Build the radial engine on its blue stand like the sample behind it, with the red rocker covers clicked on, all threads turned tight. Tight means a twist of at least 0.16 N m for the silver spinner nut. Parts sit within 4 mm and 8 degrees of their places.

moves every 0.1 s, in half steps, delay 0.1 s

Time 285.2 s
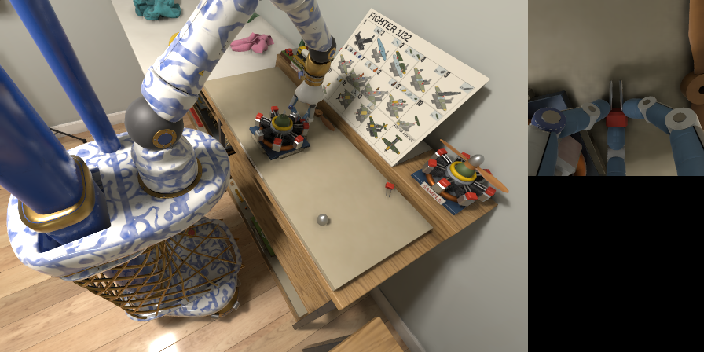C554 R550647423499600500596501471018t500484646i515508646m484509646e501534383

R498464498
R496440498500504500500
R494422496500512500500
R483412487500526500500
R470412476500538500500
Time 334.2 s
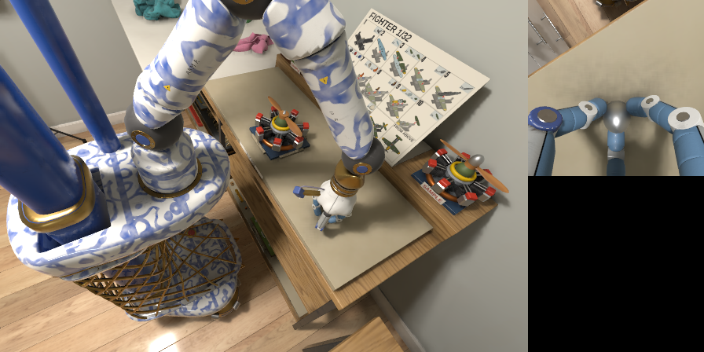C554 R554647326500600501555499584025t500481646i517510647m481511647e499525340

Ri489494495m511494495
R500496502
R498480506500498500500
R495462514500492500500
R489446537500476500500
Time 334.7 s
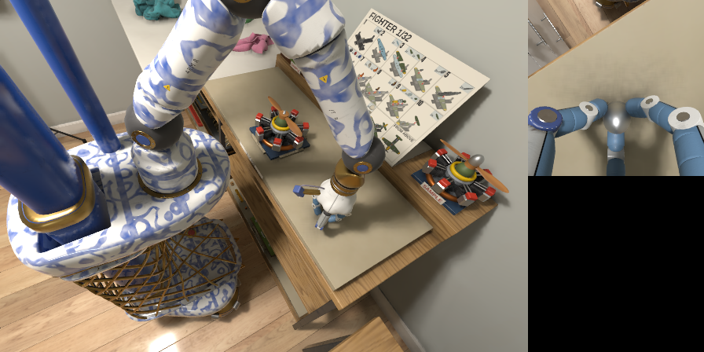C554 R553645326500600501554499584023t500482646i517510646m482510646e498525340

R482438561500458500500
R474440576500442500500
R474446582500432502500
R476454580500426502500
R476460578500424500500
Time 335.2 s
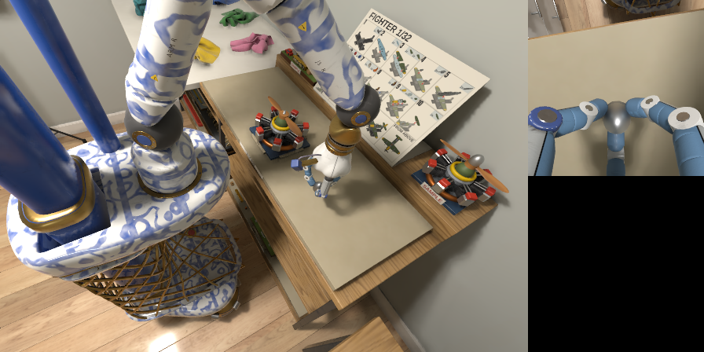C554 R548630343500600500514500599023t500482646i517510646m482510646e484517346

R477466574500424500500
R477468571502424502500
R477470571502424502500
R477472572502424500500
R477476574500424500500
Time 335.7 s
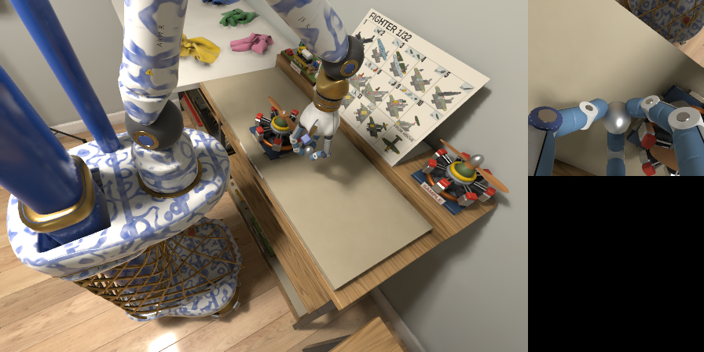C554 R541621363500600500444500583023t500482646i517510646m482510646e474514351

R476476578500426502500
R474478586502426502500
R471482592502428500500
R471490592500438500500
R472500588500450500500
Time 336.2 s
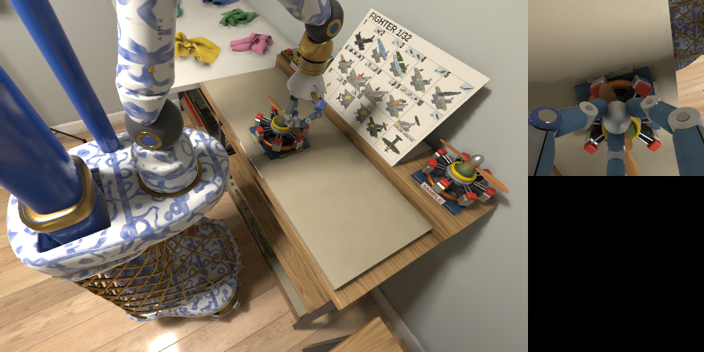C554 R534615386500600500403500526023t500482646i517510646m482510646e470513354

R479510569502468502500
R487516543502484500500
R495512520502494500500
hold
hold
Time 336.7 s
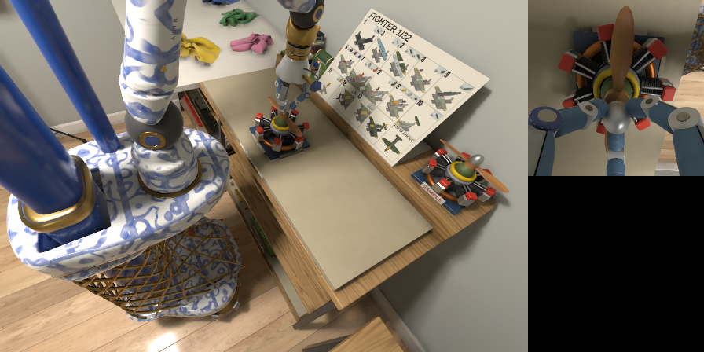C554 R529617401499600499400499499023t500482646i517510646m482510646e474514357

hold
hold
R500508498
R500514498
R500516500
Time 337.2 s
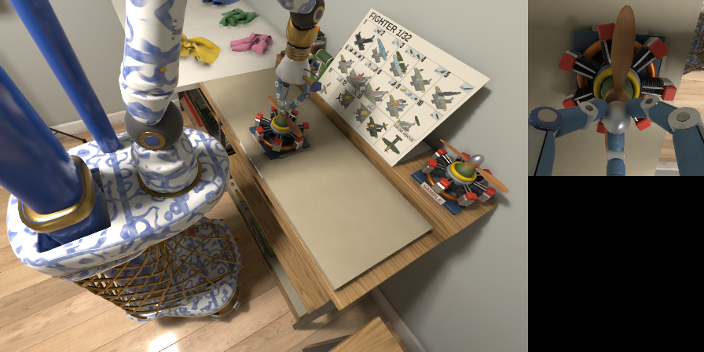C554 R529617401499600500400499499023t500482646i517510646m482510646e474514357

R500512500i490493495
R500508500
hold
hold
R498502500500548500500t500509496i489493495m511494495
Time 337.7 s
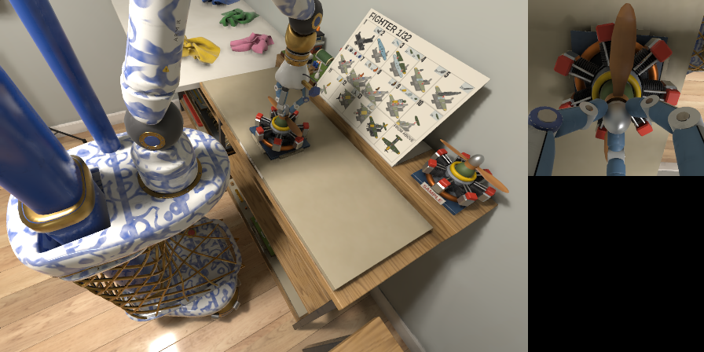C554 R529620401499600500400499499023t500482646i517510646m483510646e476514358

R498502502500598500500i488493494
R498502502500616500500
R498502502500618500500t500510496m511493495
R498502502500618500500m510493495
R498502502500618500500
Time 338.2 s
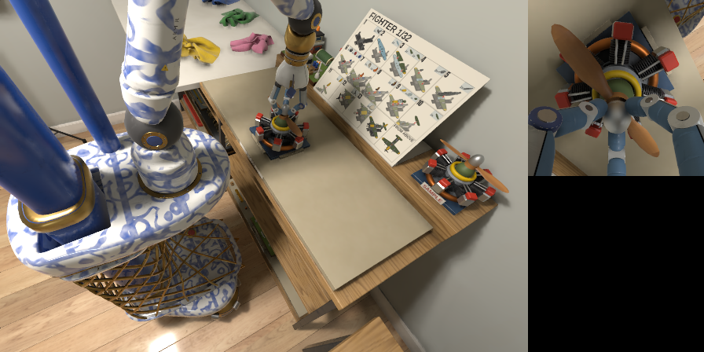C554 R529620401500600500429500571022t500482646i517509646m483510646e475514359

R500502502500620500500
R500502502502620500500
R500502502502618500500
R500502502500618500500
R500502502500618500500
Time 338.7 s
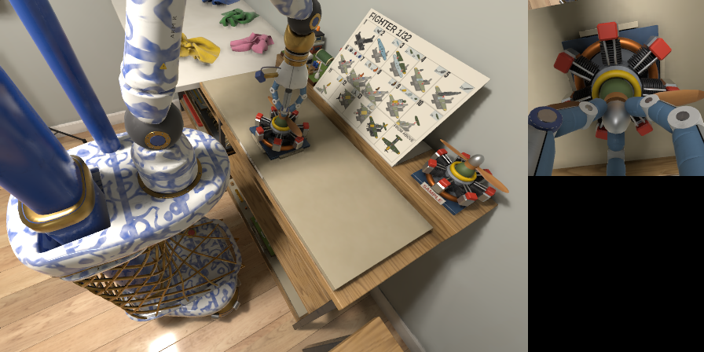C554 R529620401500600500532500595022t500482646i517508646m483510646e474514360

R500502502502618500500
R500502502502618500500
R502500500500618500500
R502500500500620500500
R502502500500620500500
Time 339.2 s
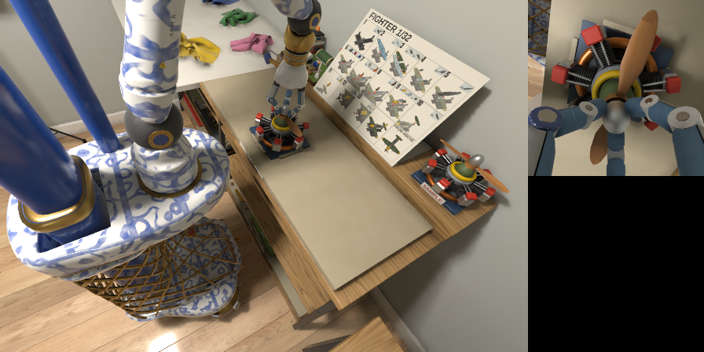C554 R529620401499600500599501514022t500482646i517509646m483510646e473514361

R500502500500618500500t500511495i488495495m510493495
R500502500500616500500
R500502500500616500500
R500502498500618500500
R500502498500618500500
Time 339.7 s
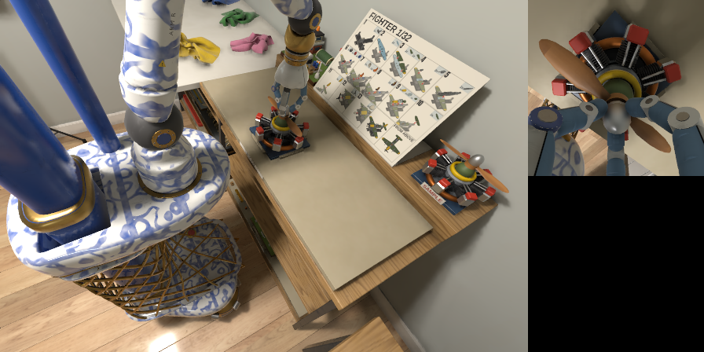C554 R529620402499600500556501417022t500482646i517509646m482510646e472514363

R500502498500616500500
R498502498500616500500
R498502498500610500500t500508496i491495496m508495496
R498502500498570500500t500503499i497498499m503498499
R498502500498528500500t500499500i500501500m499500500
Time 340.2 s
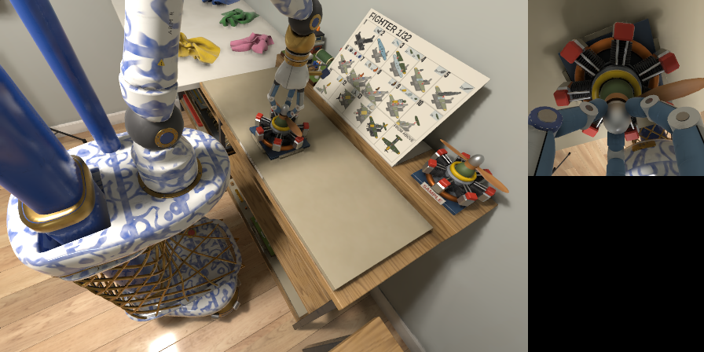C554 R529620401499600501453500412022t500482646i517509646m482510646e472514363

Rt500499500i501501500m499500500
Rt500498500i501501500m498501500
Rt500498500i501501500m498501500
Rt500498500i502502500m497501500
Rm499500500
Rt500498500m499500500
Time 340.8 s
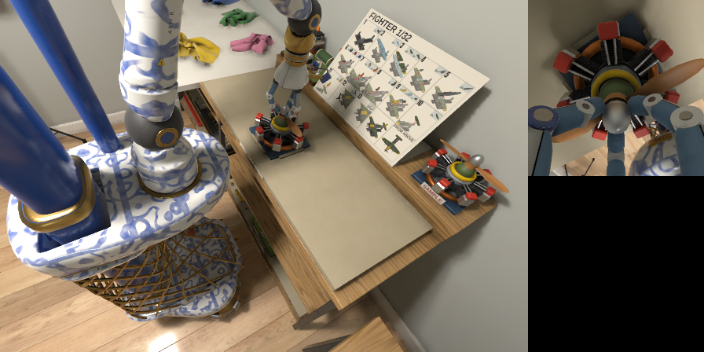C554 R529621401499600500442500418030t500478646i520511646m479512646e472514364

R500498500500492500500t500498500
R500498500500452500500t500498500m499501500
R500500500500410500500
R500500500500390500500
R500498500500386500500
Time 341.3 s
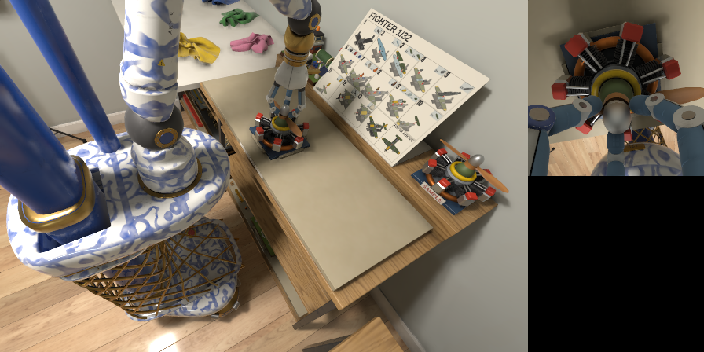C554 R529621401499600500484500401033t500476646i521512646m478512646e472514363

R500498500500384500500
R500500500500384500500
R500500500500386502500
R500498500500386502500
R500500500500386500500
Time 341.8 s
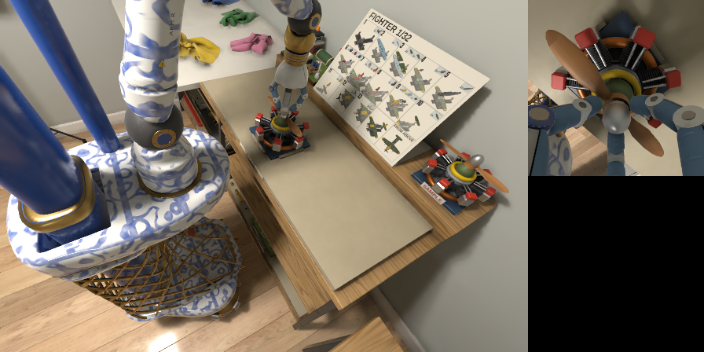C554 R529620401499600500580501440033t500476646i521512646m478512646e472514362

R500500498500386500500
R500498498500384500500
R500498500500384500500
R500500500500386500500
R500500500500386500500
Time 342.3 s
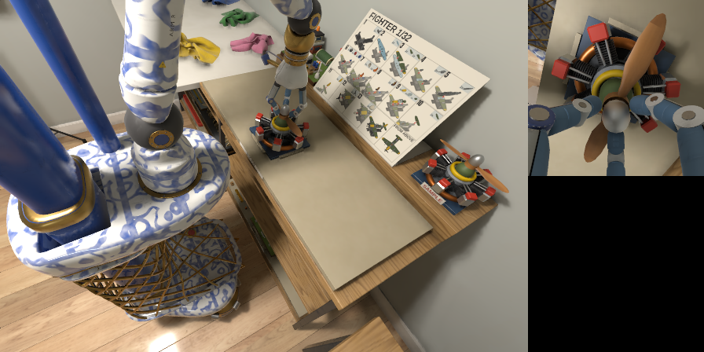C554 R529620401500600500590500544033t500476646i521512646m478512646e473514361

R500500500500386500500
R500498500500386500500
R500498500500384500500
R500500500498384500500
R500500500498386500500
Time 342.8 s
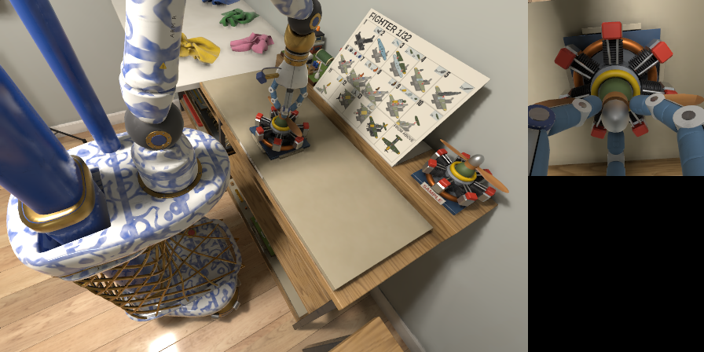C554 R529620401500600501503499600033t500476646i521512646m478512646e473514360

R500500500500386500500
R500500500500386500500
R500498500500386500500
R500498500500386500500
R500500500500384500500e509502489
